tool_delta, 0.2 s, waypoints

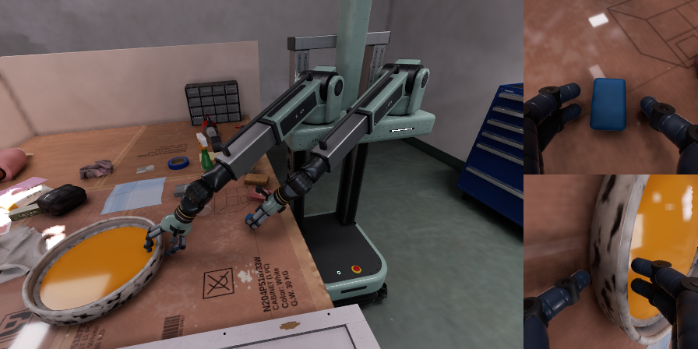R -349 560 518, -63 77 -11, -75 -64 -13, 41, tips 0 -30 145, 12 28 147, -12 28 146. L -57 576 671, -63 73 25, 36 0 93, 60, tips 0 39 146, 12 -38 146, -12 -38 146. Camera 601, -3 51 86, 100 5 0

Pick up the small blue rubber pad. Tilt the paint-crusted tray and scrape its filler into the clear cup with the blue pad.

R500499502500500500501t500500500i500500500m500500500 L499500500500500500501t500500500i500500500m500500500
